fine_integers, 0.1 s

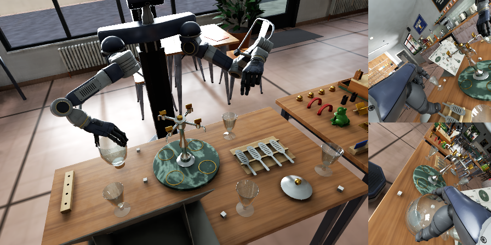R 522 -312 166, 0 0 -100, 19 98 0, 96, tips 16 -11 123, 21 110 122, 4 104 125, -13 102 121, -28 99 105. L 579 271 282, 36 -36 -86, -61 61 -50, 48, tips 15 -4 124, 15 -89 125, 6 -43 74, -10 -40 66, -21 -39 59. Base. Camera 1288 -164 765, -78 18 -61, 30 95 -10
52205,-31201,16597,-2947,-31261,-34,9600,1581,-1126,12284,2101,11007,12247,435,10411,12537,-1300,10233,12134,-2836,9904,10504,57861,27084,28194,-10988,26348,-7121,4761,1495,-378,12416,1524,-8933,12537,571,-4346,7392,-966,-3987,6584,-2118,-3880,5946,0,0,0

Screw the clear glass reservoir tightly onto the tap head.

49577,-30272,17257,-2127,-31318,-26,8855,1308,1078,12586,2027,9163,12834,434,9305,12626,-1193,9602,12238,-2831,9889,10512,57809,27083,28154,-10987,26344,-7116,4743,1476,-356,12399,1528,-8930,12540,569,-4347,7403,-966,-3987,6592,-2106,-3882,5954,0,-1,0
